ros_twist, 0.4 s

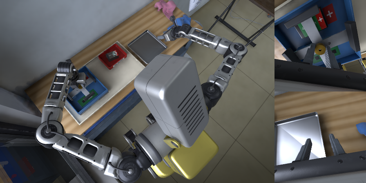R 525 -444 892, 64 5 -77, 9 -100 1, 48. L 537 194 909, 1 0 -100, -55 -84 0, 27. Base. Camera 112 178 1746, 22 -25 -94, -63 -78 6

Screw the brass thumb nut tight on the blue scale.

right_twist: {linear: {x: 0.000, y: 0.000, z: 0.000}, angular: {x: 0.00, y: 0.00, z: 0.00}}
right_gripper: {position: 0.048}
left_twist: {linear: {x: -0.001, y: 0.002, z: 0.000}, angular: {x: 0.00, y: 0.00, z: -2.12}}
left_gripper: {position: 0.000}
cmd_vel: {linear: {x: 0.000, y: 0.000}, angular: {z: 0.000}}
